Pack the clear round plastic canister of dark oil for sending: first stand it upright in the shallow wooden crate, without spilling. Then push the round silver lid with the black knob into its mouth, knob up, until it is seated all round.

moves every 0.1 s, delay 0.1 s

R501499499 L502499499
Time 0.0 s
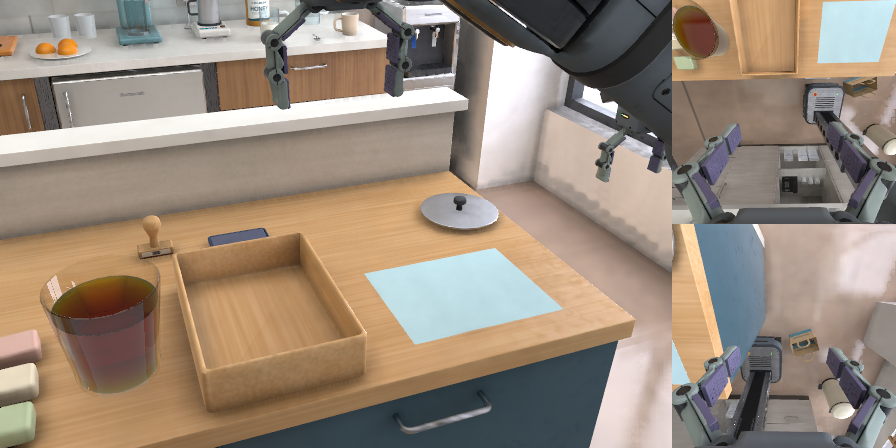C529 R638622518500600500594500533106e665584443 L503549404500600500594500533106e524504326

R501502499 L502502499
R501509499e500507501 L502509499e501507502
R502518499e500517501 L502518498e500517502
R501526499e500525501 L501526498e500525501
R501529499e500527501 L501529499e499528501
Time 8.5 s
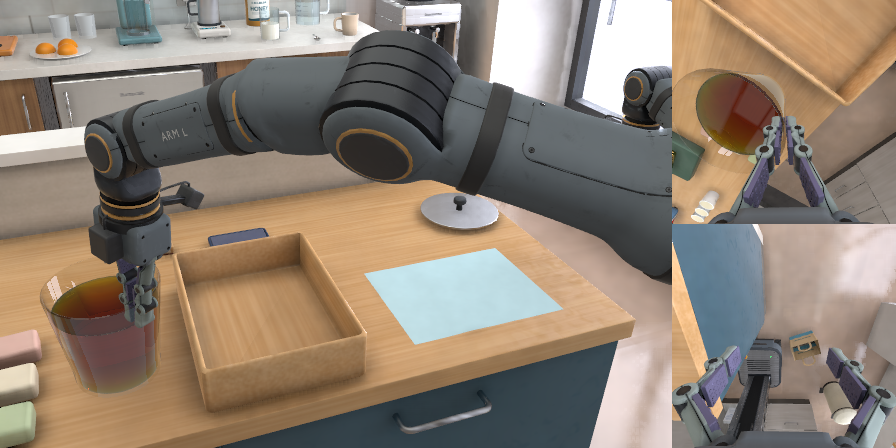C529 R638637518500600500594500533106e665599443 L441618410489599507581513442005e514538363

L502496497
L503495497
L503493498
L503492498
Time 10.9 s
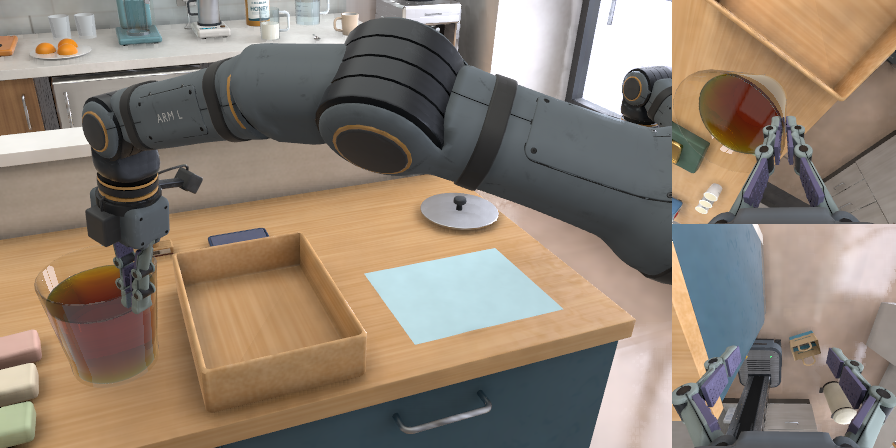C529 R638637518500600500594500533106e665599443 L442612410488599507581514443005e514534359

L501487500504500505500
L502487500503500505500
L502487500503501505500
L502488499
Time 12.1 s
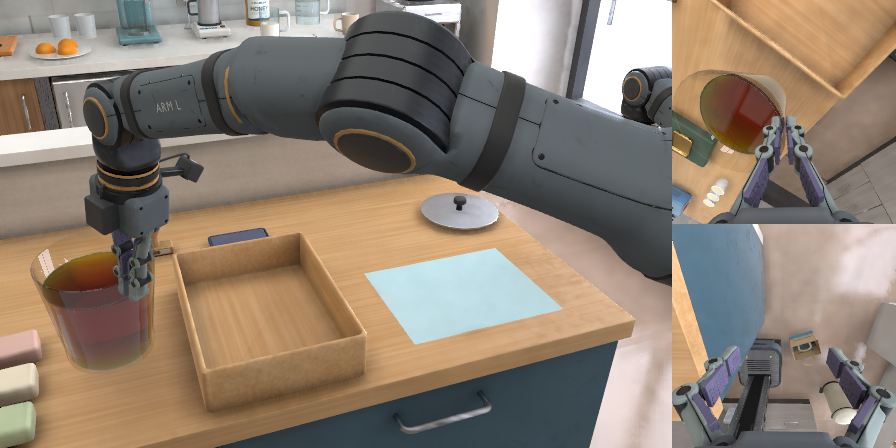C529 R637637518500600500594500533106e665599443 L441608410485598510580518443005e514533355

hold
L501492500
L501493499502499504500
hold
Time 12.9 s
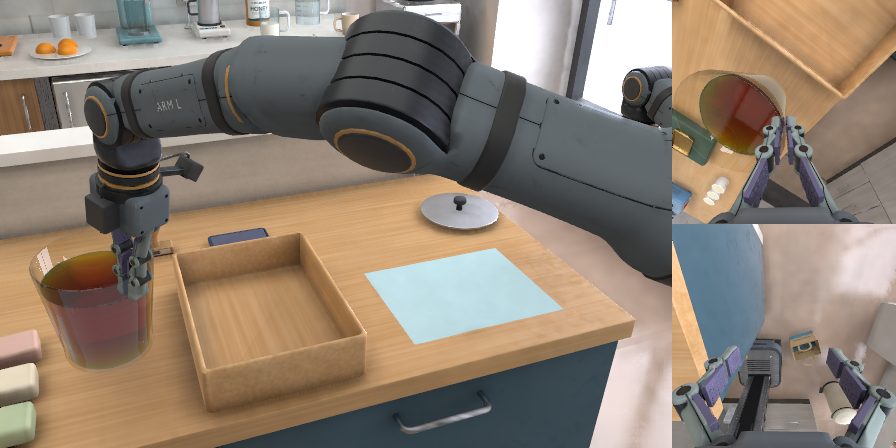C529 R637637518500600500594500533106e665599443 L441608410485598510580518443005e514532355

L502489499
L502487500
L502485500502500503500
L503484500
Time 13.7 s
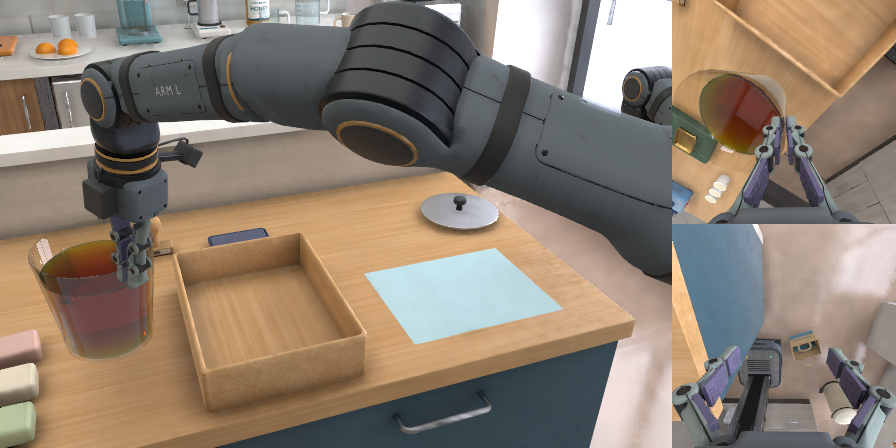C529 R638637518500600500594500533106e665599443 L442603410486598510581517443005e515531355

L503480500
L504481501
L508482502
L513482504502500502500
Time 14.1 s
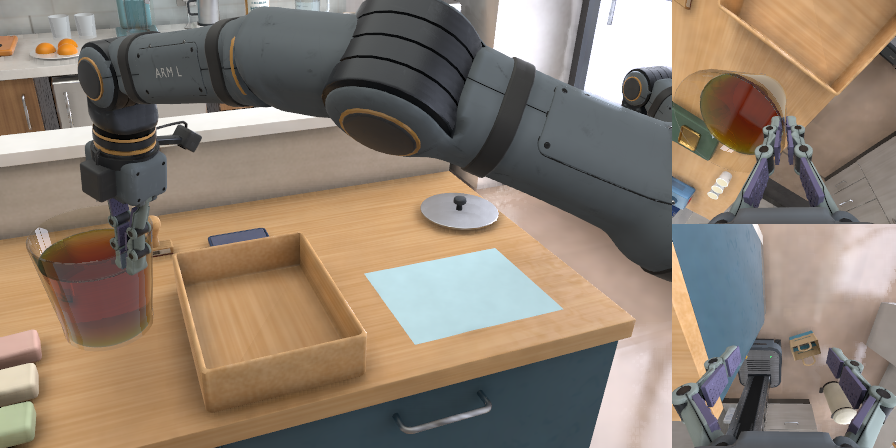C529 R638637518500600500594500533106e665599443 L442598411486599509581517443005e516529356

L520483507
L525484509
L527488510
L527491510
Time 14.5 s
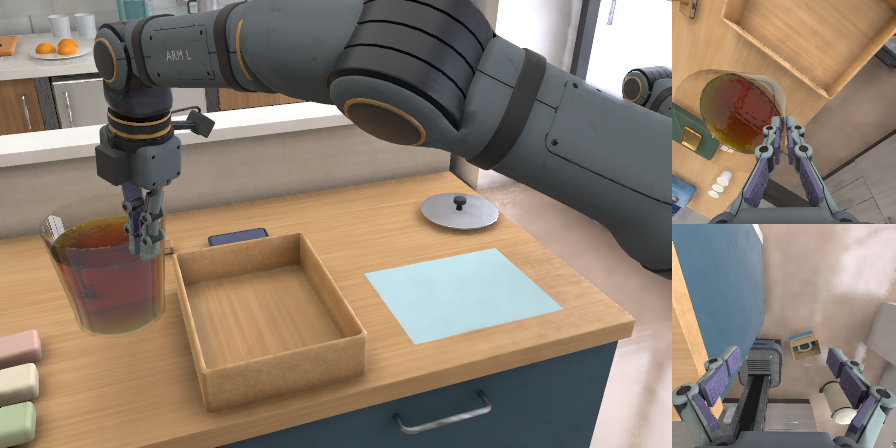C529 R637637518500600500594500533106e665599443 L447595413487599509581516443005e517526354

L526493509
L526494509
L527494510
L529493510
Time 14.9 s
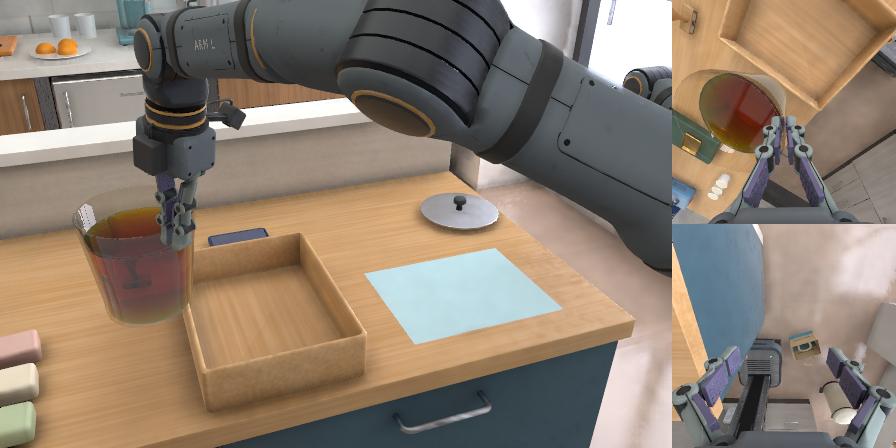C529 R638637518500600500594500533106e665599443 L454594416486599509581516443005e518524351

L530492510
L530492508
L530494508
L529495509
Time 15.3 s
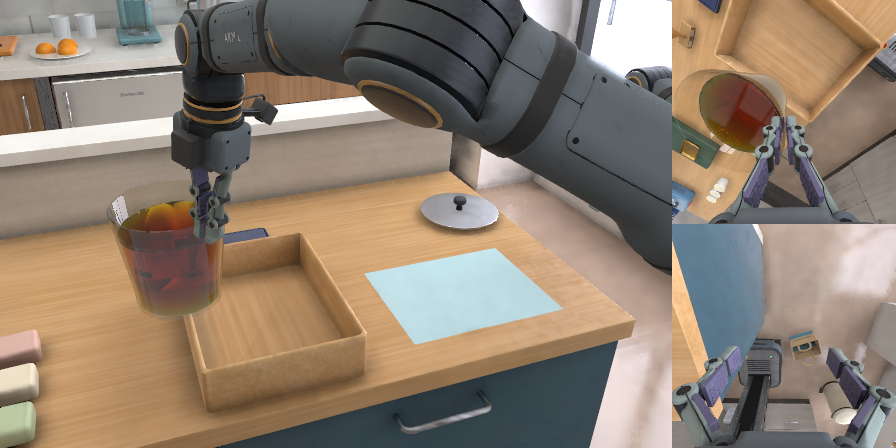C529 R638637518500600500594500533106e665599443 L465594421486599509581516443005e519522348

L528495509
L527493509
L527493508
L527493507
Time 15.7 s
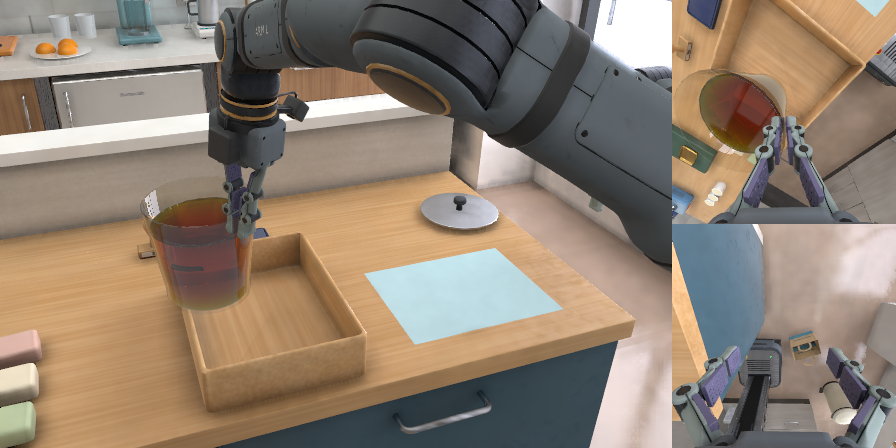C529 R638637518500600500594500533106e665599443 L474594424487599509581516443005e520519348

L527493506
L525495505
L524499505
L523505506
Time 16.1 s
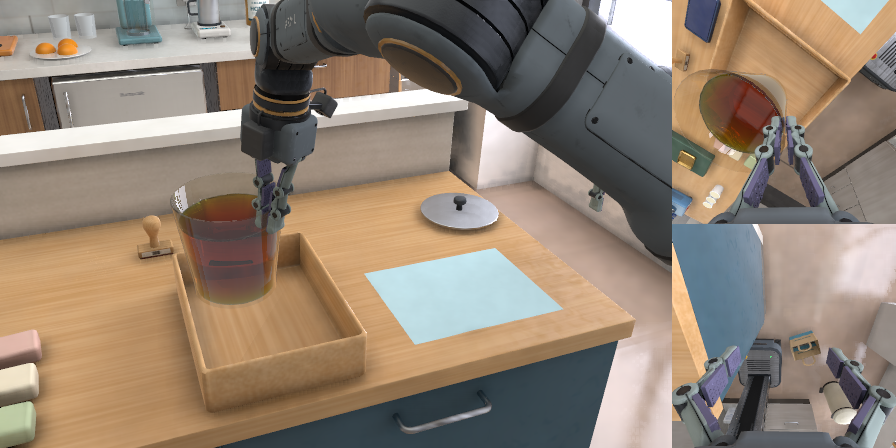C529 R638637518500600500594500533106e665599443 L483594427487599509581516443005e522516348

L520508506
L516509505
L510509502
L506510500
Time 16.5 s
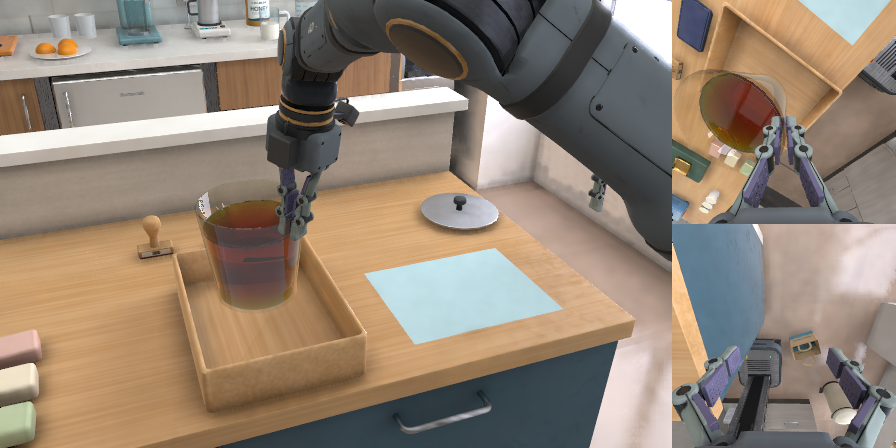C529 R638637518500600500594500533106e665599443 L489599429487599509581516443005e524515351

L504510499
L503509499
L502507500
L502506500
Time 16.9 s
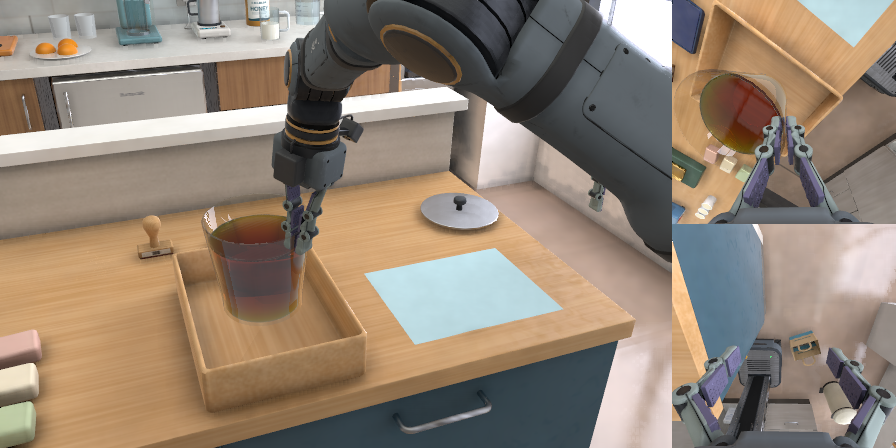C529 R638637518500600500594500533106e665599443 L490604430487599509581516443005e523516352

L502505500
L502504500
L502503499
L502500499
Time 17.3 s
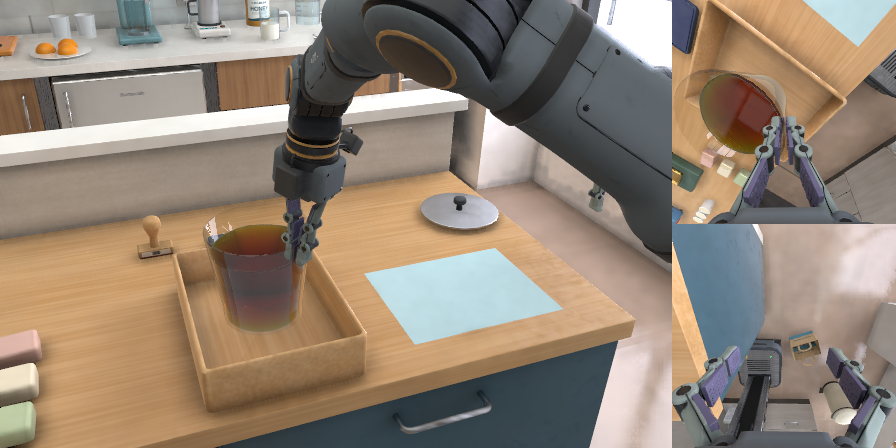C529 R638637518500600500594500533106e665599443 L490609430487599509581516443005e522517354

L502498499
L502497499
L502496499
L502495499
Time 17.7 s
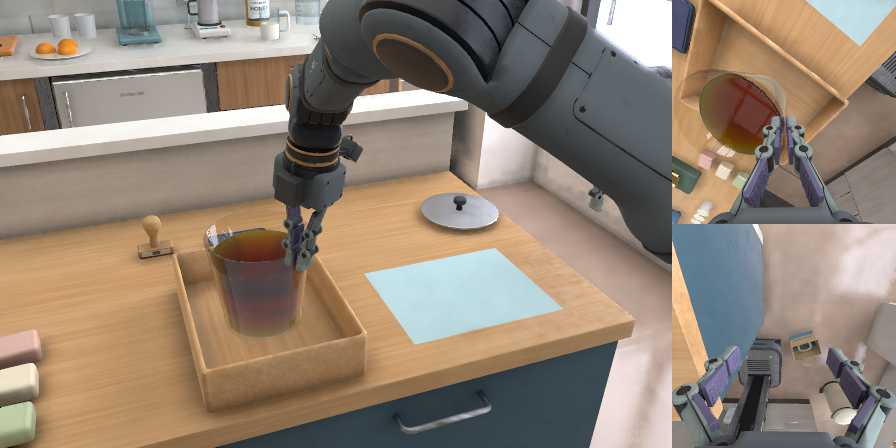C529 R638637518500600500594500533106e665599443 L490611430487599509581516443005e522518354

hold
hold
L502494499
L502496499
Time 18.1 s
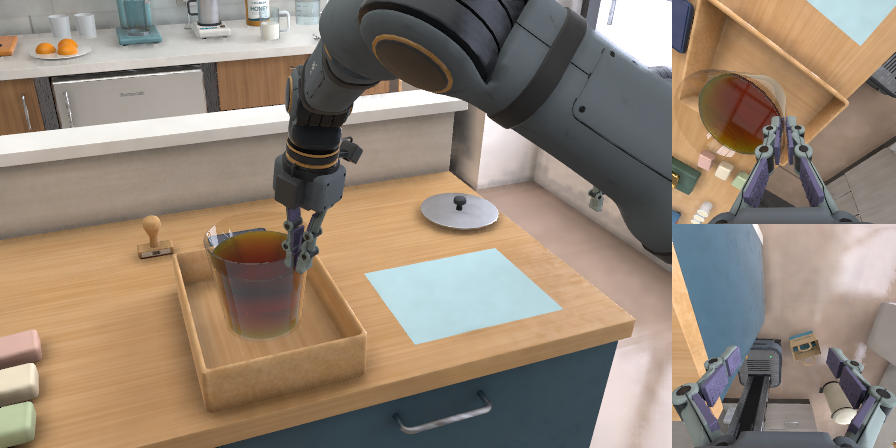C529 R638637518500600500594500533106e665599443 L490611430487599509581516443005e521518354

L501497499
L501499500
L501500500
L502501500
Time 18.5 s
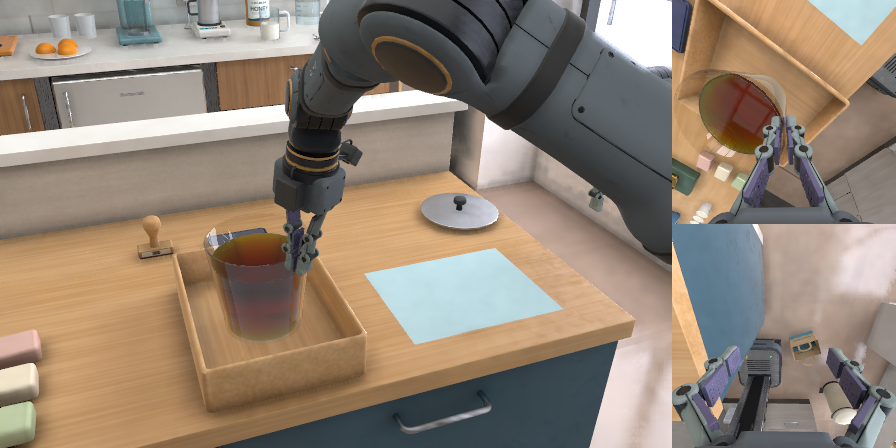C529 R638637518500600500594500533106e665599443 L490612430487599509581516443005e521518355

L503500500
L503499499
L502497499
L501496499
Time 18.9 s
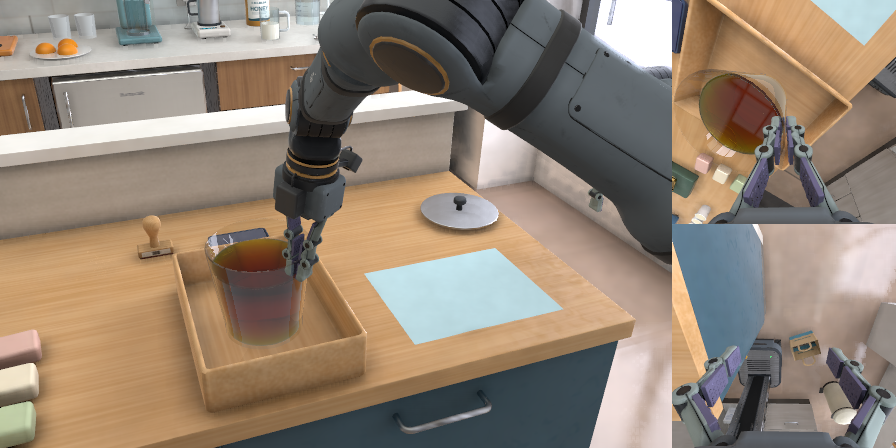C529 R638637518500600500594500533106e665599443 L490615430487599509581516443005e521519356

L501496499501500503500
hold
L502495499501500502500
L502496500501500501500
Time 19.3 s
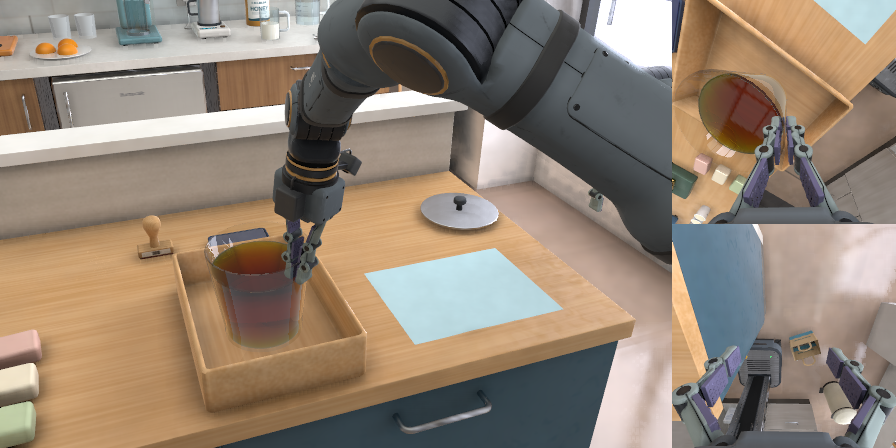C529 R638637518500600500594500533106e665599443 L490616430487599508581515443005e521519357

hold
L502496499501500502500
hold
L502496499
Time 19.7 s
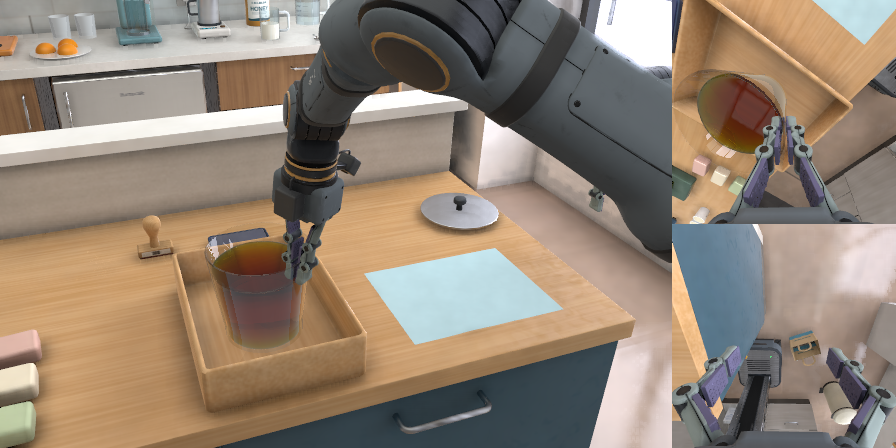C529 R638637518500600500594500533106e665599443 L490616430488599508581514443005e521519358

hold
hold
L502496499
hold
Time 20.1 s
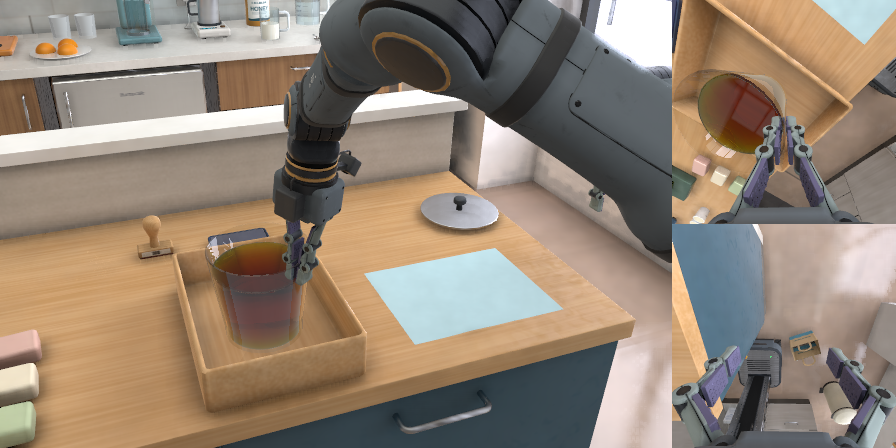C529 R638637518500600500594500533106e665599443 L490616430488599508581515443005e521519358

L502497498
hold
hold
L502497499
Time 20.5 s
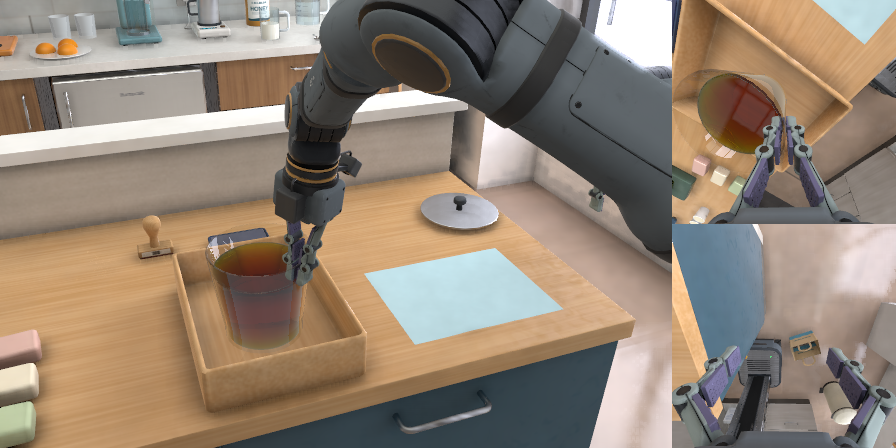C529 R638637518500600500594500533106e665599443 L490616430488599508581515443005e521519358

hold
hold
L501501499499500498540
L501501499499500498540
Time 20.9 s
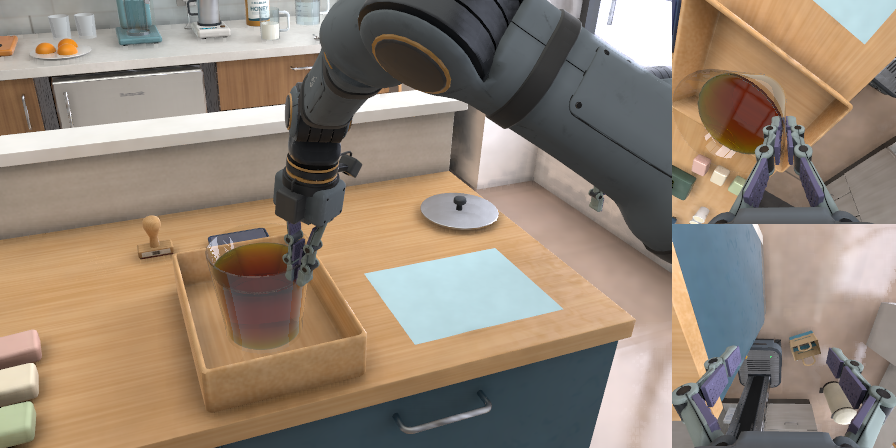C529 R638637518500600500594500533106e665599443 L490616430488599508581515443005e521519358

L501501499499500499540
L501500499500500500540
L502499499500500501537
hold
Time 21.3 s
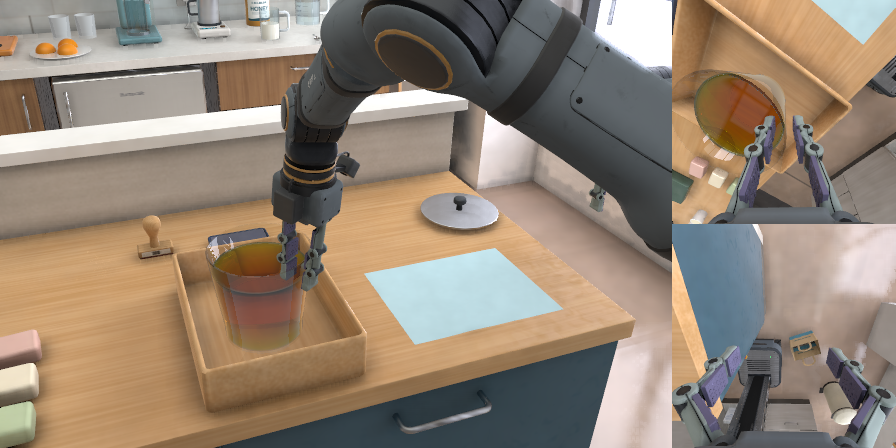C529 R638637518500600500594500533106e665599443 L490617430489599507581513443030e521519359

hold
L502498498500500500500
hold
hold
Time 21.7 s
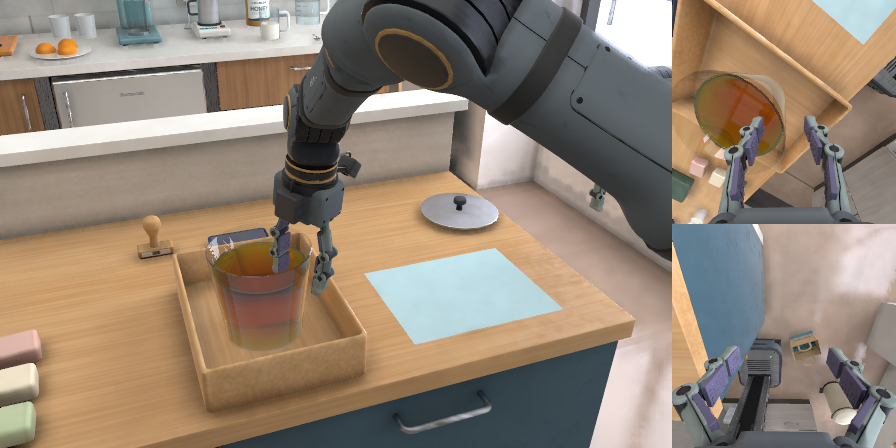C529 R638637518500600500594500533106e665599443 L491617430489599507581513443054e521519359

L501499499
hold
L502497499
L502494498
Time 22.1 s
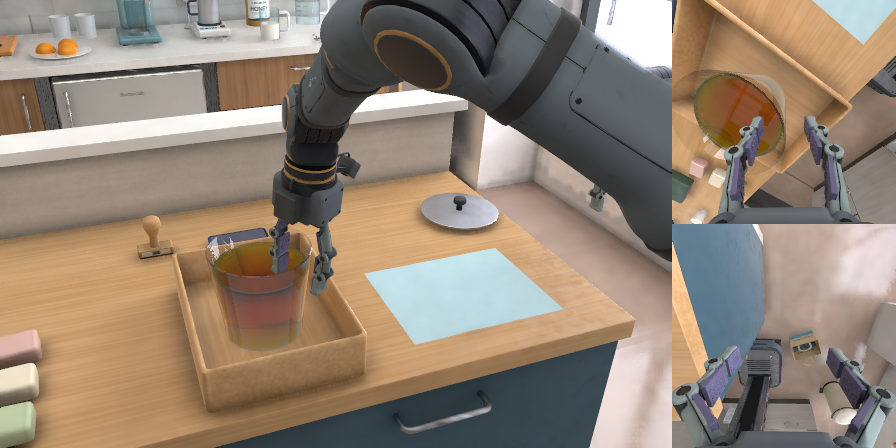C529 R638637518500600500594500533106e665599443 L490617430489599507581513443054e521519359

L503488498
L504481497
L505474497
L506468497
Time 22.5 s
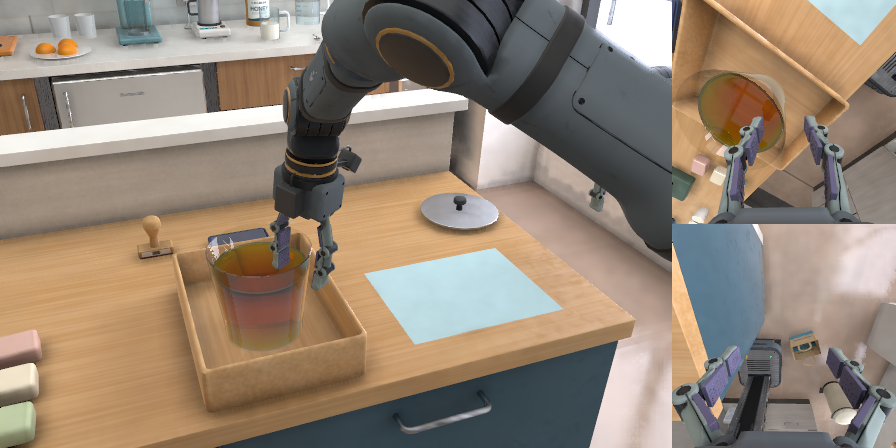C529 R638637518500600500594500533106e665599443 L491614430489599507581513443054e522518358

L506464496
L507461495
L507460495
L506461496
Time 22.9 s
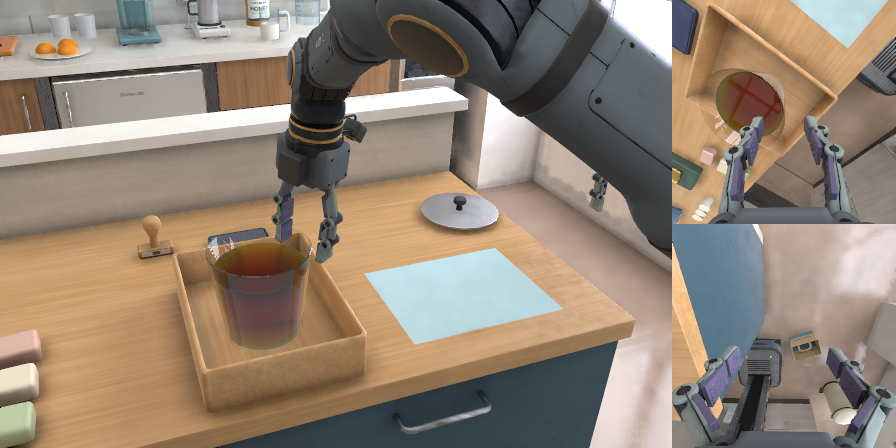C529 R638637518500600500594500533106e665599443 L492602429489599508581513443054e524515353

L505465497
L503469497
L503475497
L502482497
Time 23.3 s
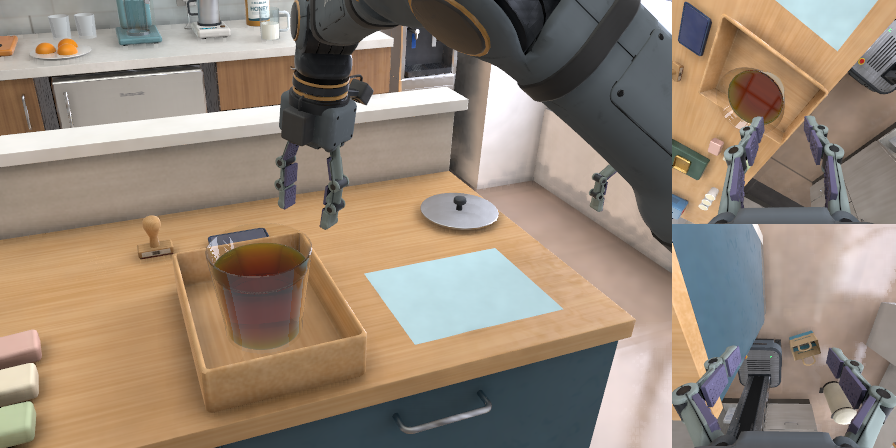C529 R638637518500600500594500533106e665599443 L494590428489599508581513443054e527511350

L502488498
hold
hold
L501499499
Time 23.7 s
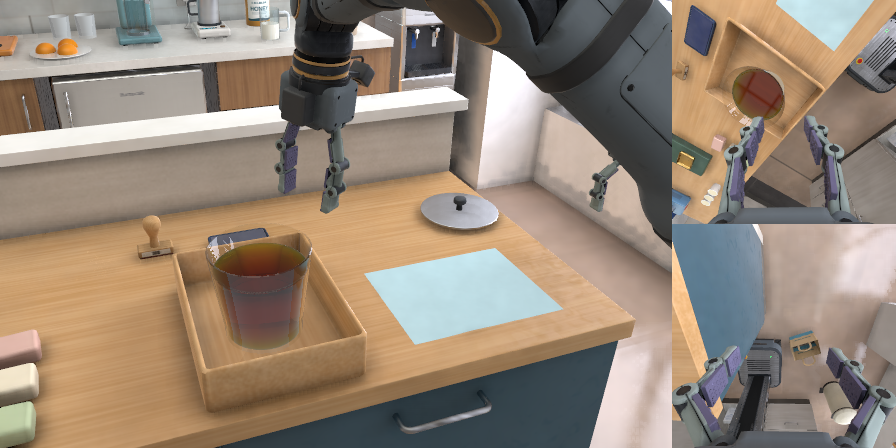C529 R638637518500600500594500533106e665599443 L494585428489599507581513443054e528509349

hold
hold
hold
hold
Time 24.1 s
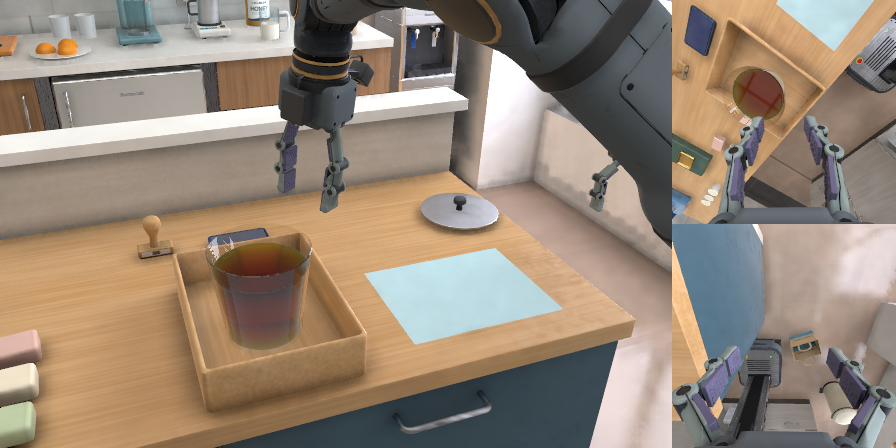C529 R638637518500600500594500533106e665599443 L494585428489599507581513443054e528509349

L502500498
L501501498
hold
hold
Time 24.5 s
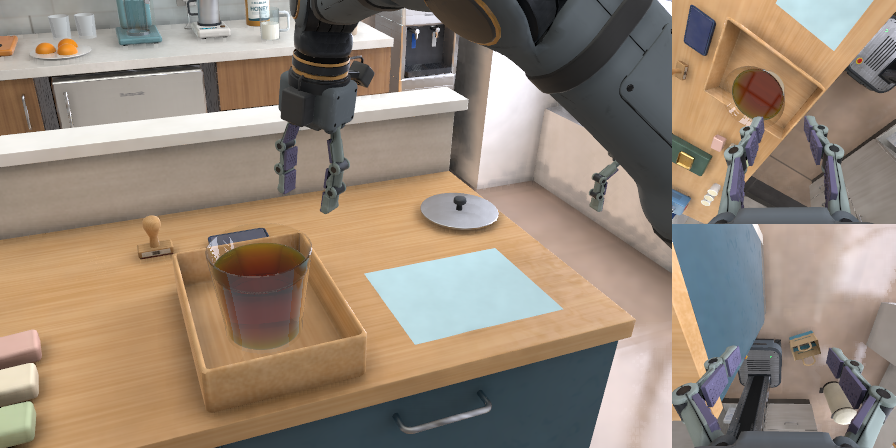C529 R638637518500600500594500533106e665599443 L494585428489599507581513443054e528509349

hold
hold
L503499501501499500500
L508501508507496497500
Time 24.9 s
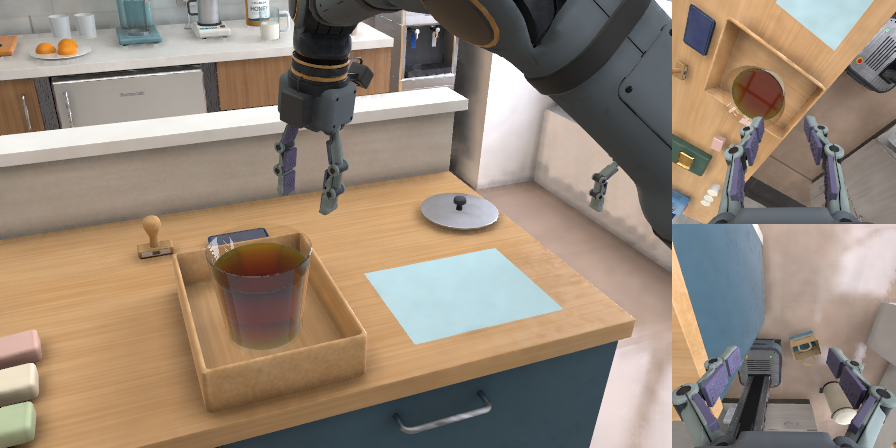C529 R638637518500600500594500533106e665599443 L494586428489599507581513443054e528510349

L517503522517489492500
L528502537528482486500
L537496548535476479500
L541487550537474475500
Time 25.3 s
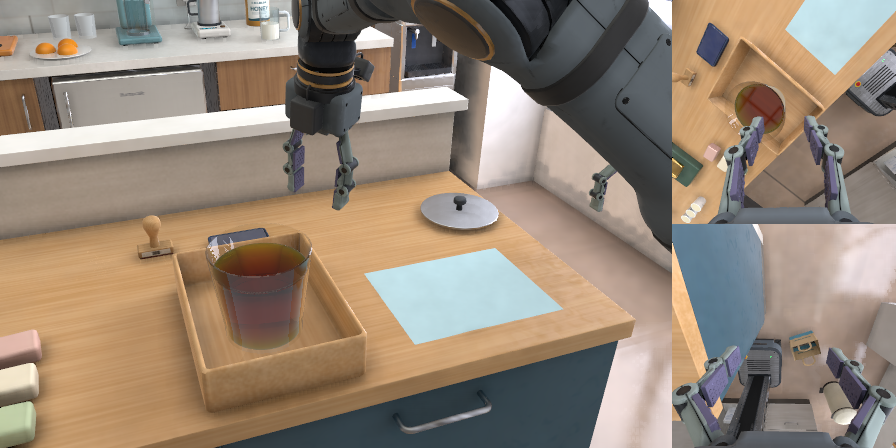C529 R638637518500600500594500533106e665599443 L498587435495597523588515454054e526512346

L536481542532477476500
L526483528522485482500
L514489513512492490500
hold
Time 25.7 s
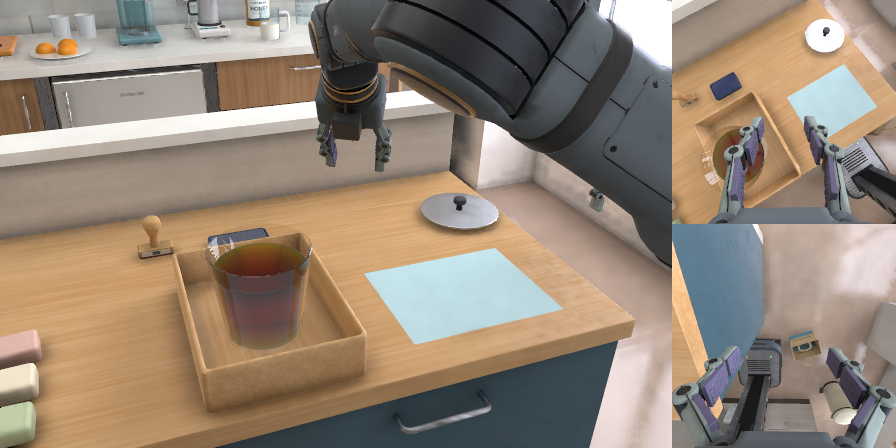C529 R638637518500600500594500533106e665599443 L510582450508582557599502484054e522518339

hold
hold
hold
L498498494501501500500
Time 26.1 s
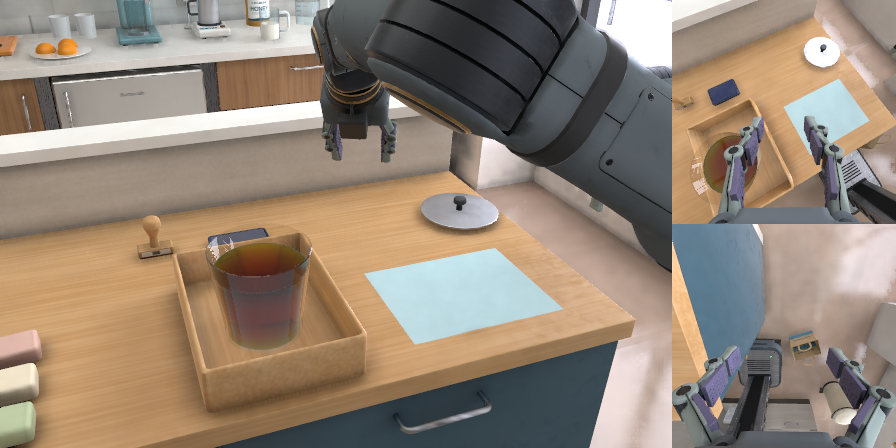C529 R638637518500600500594500533106e665599443 L511581451509579561599499487054e521519338

L494498490503501499500
L490497487504502499500
L489498487504502499500
L490499489503502499500
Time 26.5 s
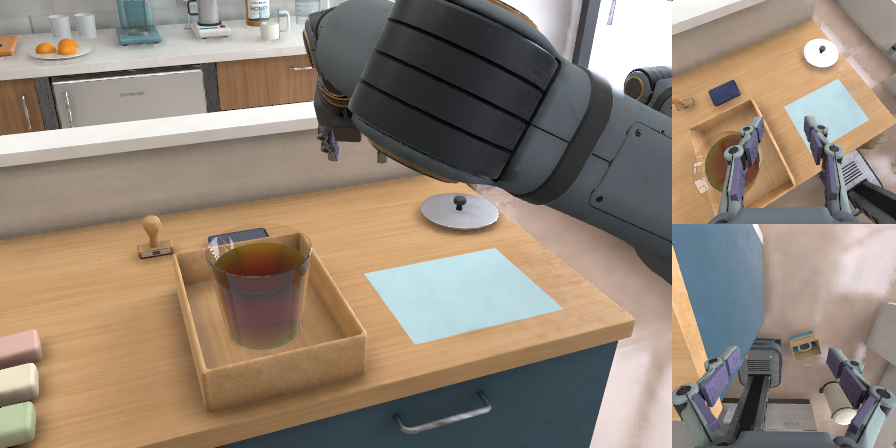C529 R638637518500600500594500533106e665599443 L509581449511577563599498485054e517527333

L492500491503501500500
L493501494503501500500
L494501496504501500500
L494502498504501500500e493550502
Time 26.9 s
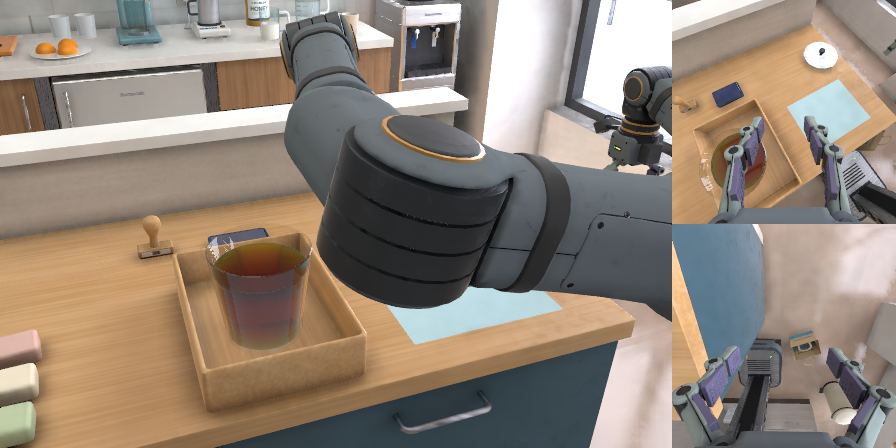C529 R638637518500600500594500533106e665599443 L505581447513574566599498483054e513543329

L497502501504500501500e495550506
L500502503504500501500e497540508
L504501505504500501500e499536511
L508500508504500500500e500540515
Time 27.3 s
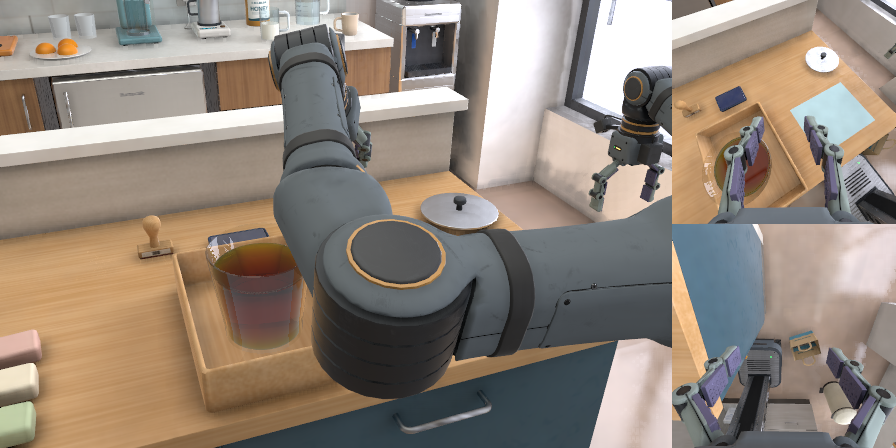C529 R638637518500600500594500533106e665599444 L503582448513571569598499482054e511560330

L510499511504500500500
L512498514504499500500
L513498516504499501500
L515495518504499500500
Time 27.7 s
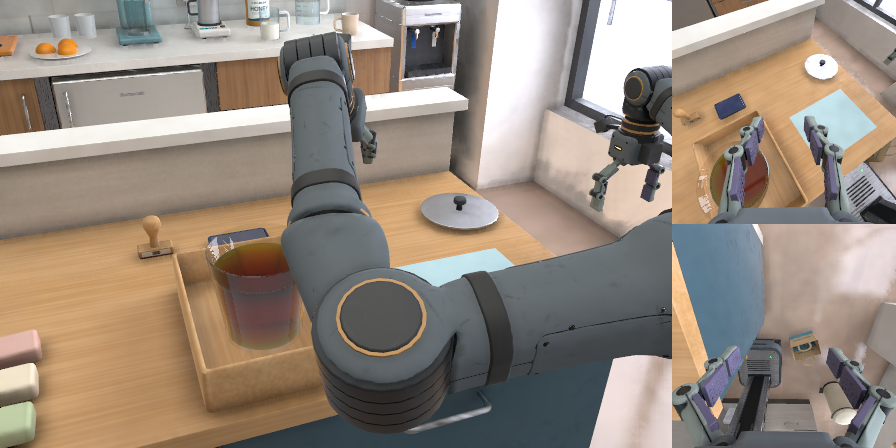C529 R638637518500600500594500533106e665599444 L505582452513568573598500482054e511573336

L516493519504499500500
L517491520504498500500
L519492522503498500500
L525498526501497500500
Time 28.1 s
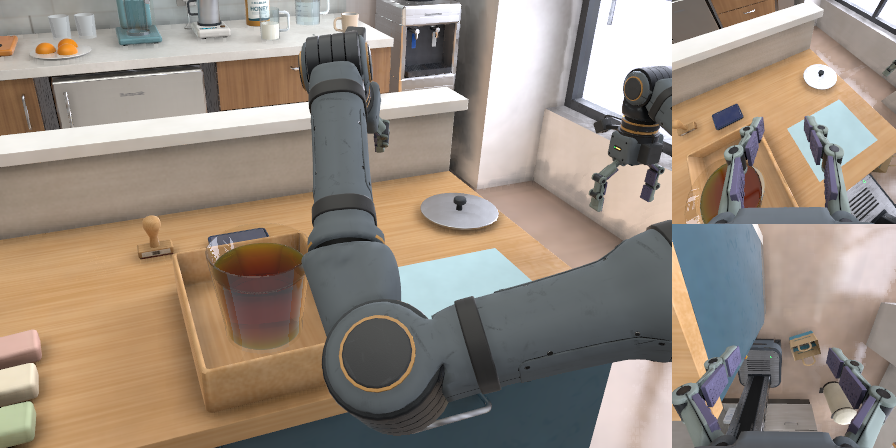C529 R638637518500600500594500533106e665599443 L509581458512565575599501483054e514587347

L532506532498497500500
L536512536497496500500
L537514537496496500500
L536515535496496500500
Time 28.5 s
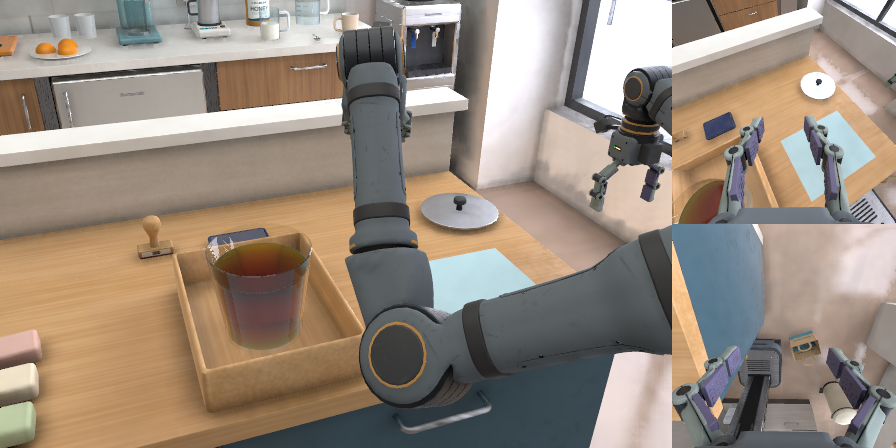C529 R638637518500600500594500533106e665599443 L519582470510565576599500487054e525600368

L536514533496496500500
L535516532497496501500
L534518532498495501500
L533520531499495501500
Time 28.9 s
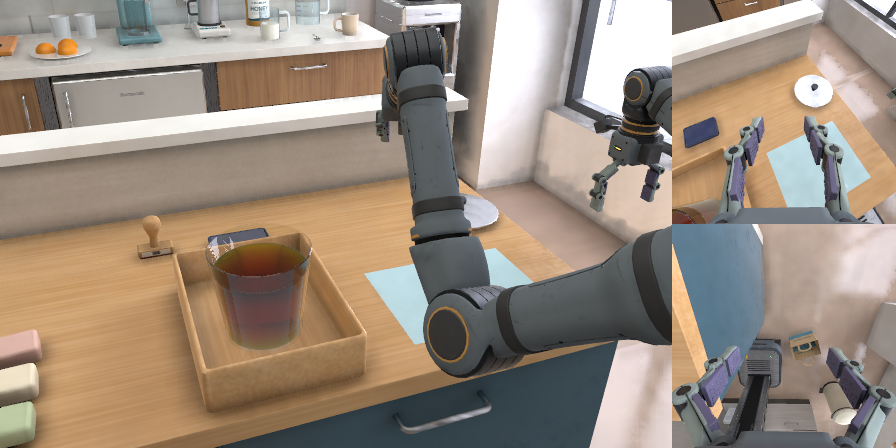C529 R638637518500600500594500533106e665599443 L531587482506568573600499492054e543608387

L533520530500495500500
L532521528500496500500
L531522526500496500500
L529523526500496500500
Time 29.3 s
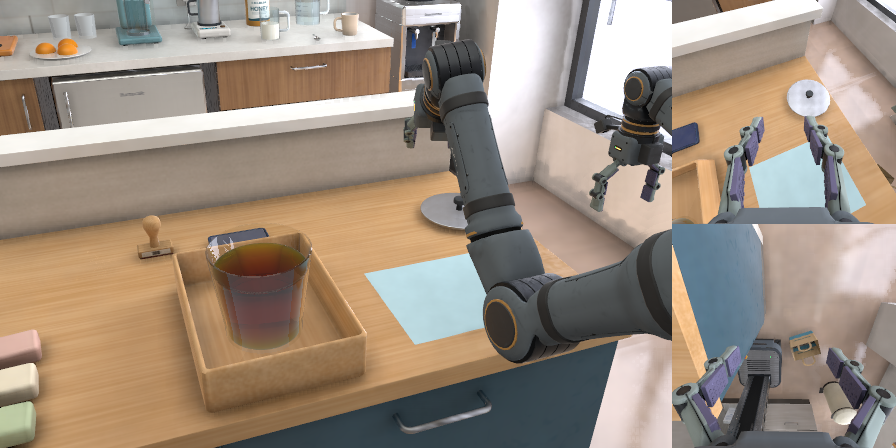C529 R638637518500600500594500533106e665599443 L543595494502569572600500497054e561611396

L527524527500496500500
L525525527500496501500
L523525526500496501500
L520525524500496501500
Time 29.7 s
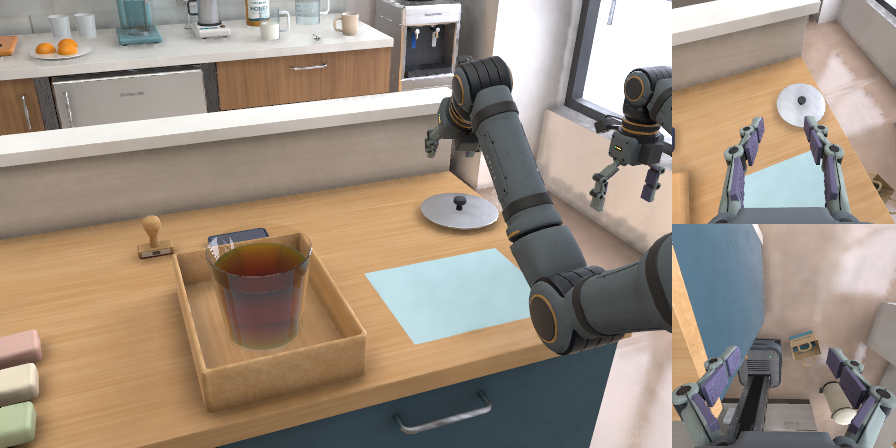C529 R638637518500600500594500533106e665599443 L553603504499570572600499502054e575611400

L518524521500497500500
L515524519500497500500
L513525517
L511525516500498500500
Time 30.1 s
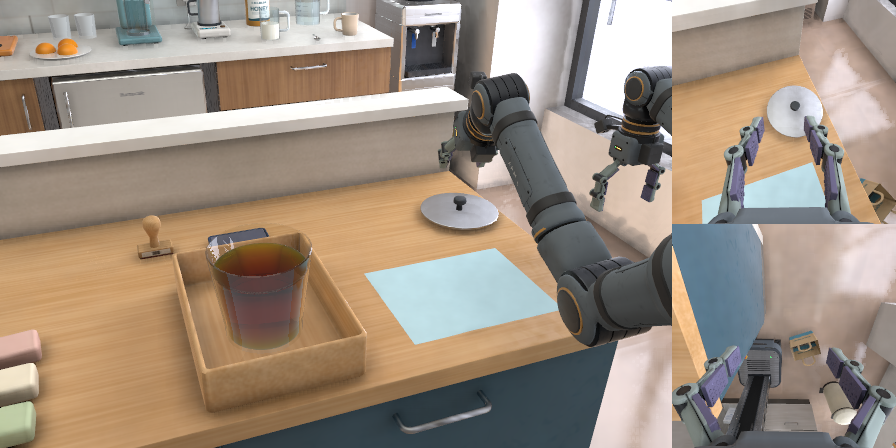C529 R638637518500600500594500533106e665599443 L560612512496570571600500506054e583610402

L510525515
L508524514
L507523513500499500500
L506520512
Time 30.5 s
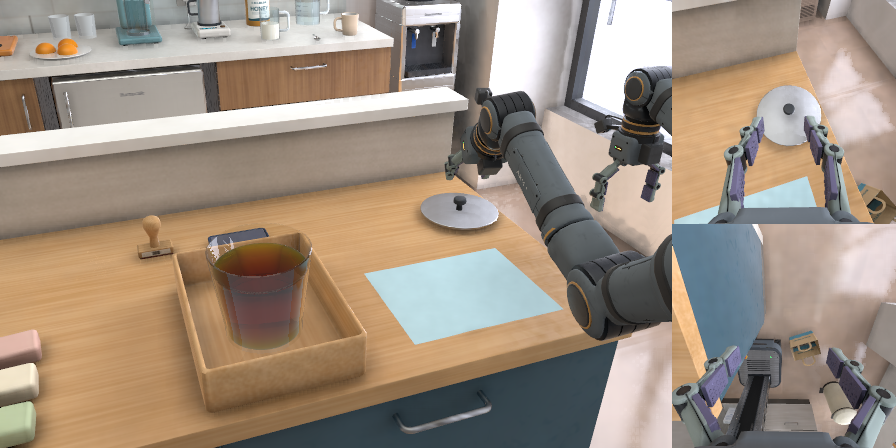C529 R638637518500600500594500533106e665599443 L564620518494571571600500508054e585609404

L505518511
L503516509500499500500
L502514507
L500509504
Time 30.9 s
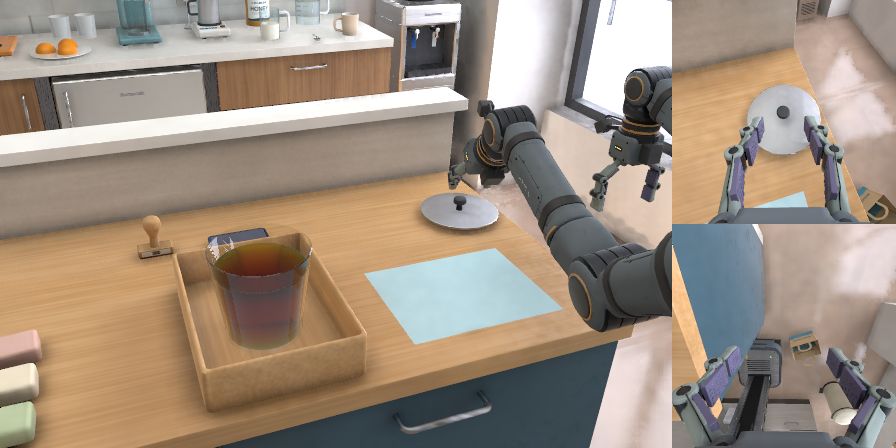C529 R638637518500600500594500533106e665599443 L566626523494571570600500508054e586607405

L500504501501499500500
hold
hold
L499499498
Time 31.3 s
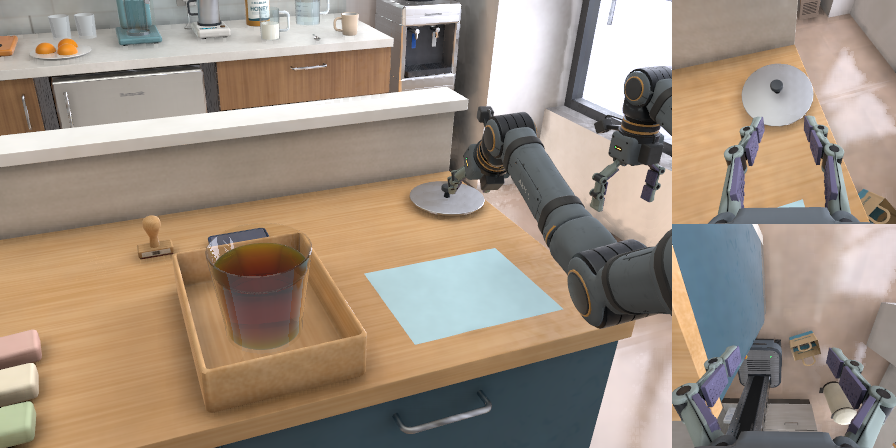C529 R638637518500600500594500533106e665599443 L567630525493571570600500510054e586606406

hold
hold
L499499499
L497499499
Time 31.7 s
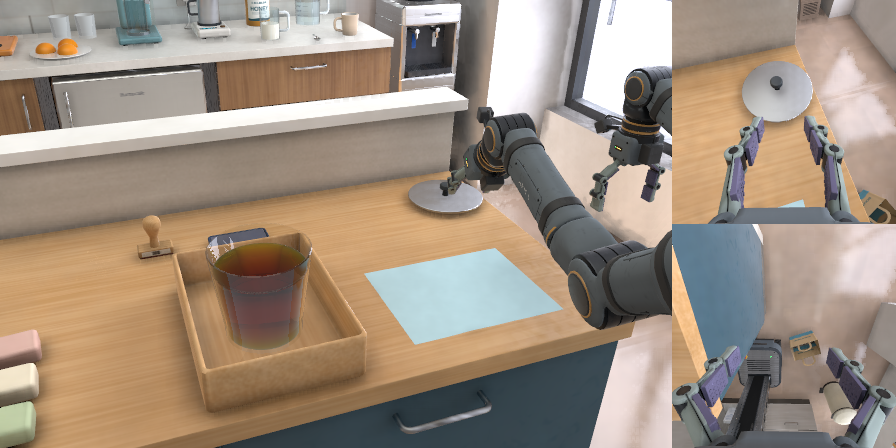C529 R638637518500600500594500533106e665599443 L567630524493571570600500510054e586606406

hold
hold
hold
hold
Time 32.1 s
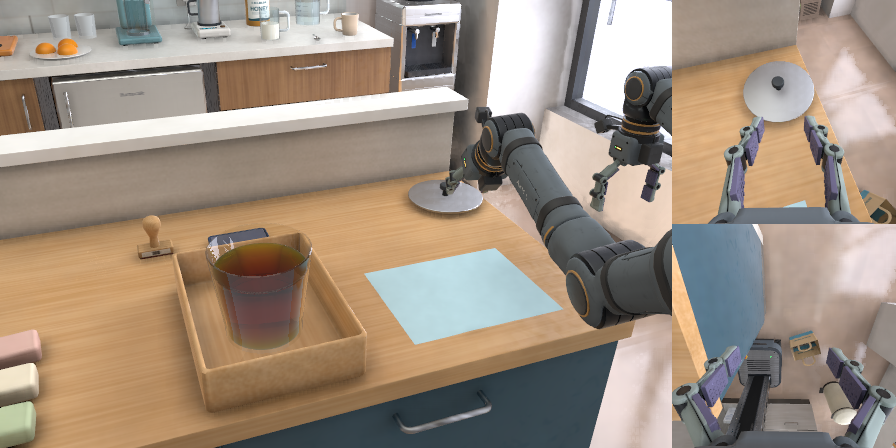C529 R638637518500600500594500533106e665599443 L566630525493571570600500510054e585606406

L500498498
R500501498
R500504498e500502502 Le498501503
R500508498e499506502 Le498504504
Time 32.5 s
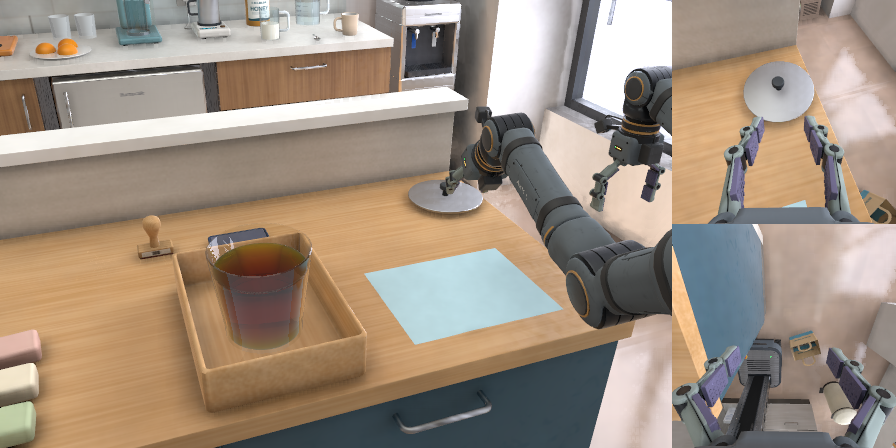C529 R638637518500600500594500533106e665599443 L566630525493571570600500510054e585606406

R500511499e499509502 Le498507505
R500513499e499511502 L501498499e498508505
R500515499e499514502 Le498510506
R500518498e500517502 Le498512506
